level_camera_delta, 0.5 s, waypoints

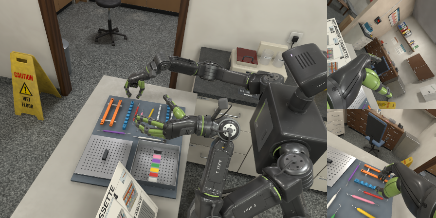R -72 796 921, -9 98 -20, -98 -5 20, 25, tips 15 27 124, 24 67 126, 7 67 125, -10 41 66, -22 39 59. L 15 506 533, -74 -3 68, 67 -10 73, 96, tips 15 12 123, 21 -106 124, 4 -106 125, -13 -107 122, -28 -104 102. Base. Camera 1839, 6 69 72, 100 -9 0

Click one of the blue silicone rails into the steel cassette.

R474600505523493485501t500500500i500500500m500500500r500500500l500500500 L500500500 B500500500
